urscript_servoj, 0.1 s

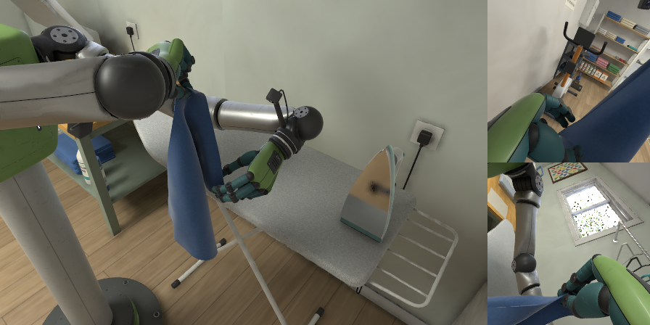R joints 117 5 -113 54 13 77 63, 528 146 1303, 0 67 -74, -76 48 43, 0, tips 14 43 124, 23 48 125, 6 48 125, -10 43 56, -22 42 51. L joints 65 22 -25 45 103 -111 -12, 581 170 1097, -75 -44 -50, -51 86 1, 36, tips 15 -21 124, 24 -73 125, 6 -72 125, -10 -40 66, -21 -39 60. Camera 916 -253 1590, -43 65 -63, 83 55 0
servoj([2.0432, 0.0946, -1.9727, 0.9404, 0.2324, 1.3456, 1.0928]) # right
rq_move(255) # right
set_thumb([0.014, 0.043, 0.124]) # right
set_index([0.023, 0.048, 0.125]) # right
set_middle([0.006, 0.048, 0.125]) # right
set_ring([-0.010, 0.043, 0.056]) # right
set_little([-0.022, 0.042, 0.051]) # right
servoj([1.1298, 0.3757, -0.4407, 0.7833, 1.7897, -1.9394, -0.2041]) # left
rq_move(159) # left
set_thumb([0.015, -0.021, 0.124]) # left
set_index([0.024, -0.073, 0.125]) # left
set_middle([0.006, -0.072, 0.125]) # left
set_ring([-0.010, -0.040, 0.066]) # left
set_little([-0.021, -0.039, 0.060]) # left

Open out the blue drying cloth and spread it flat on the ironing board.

servoj([2.0434, 0.0938, -1.9726, 0.9392, 0.2320, 1.3474, 1.0924]) # right
set_thumb([0.019, 0.074, 0.108]) # right
set_index([0.018, 0.032, 0.117]) # right
set_middle([0.005, 0.034, 0.116]) # right
servoj([1.1301, 0.3755, -0.4406, 0.7823, 1.7900, -1.9395, -0.2041]) # left
rq_move(160) # left
set_thumb([0.015, -0.022, 0.125]) # left
set_index([0.024, -0.072, 0.126]) # left
set_middle([0.006, -0.073, 0.126]) # left
set_ring([-0.010, -0.040, 0.067]) # left
set_little([-0.021, -0.040, 0.060]) # left
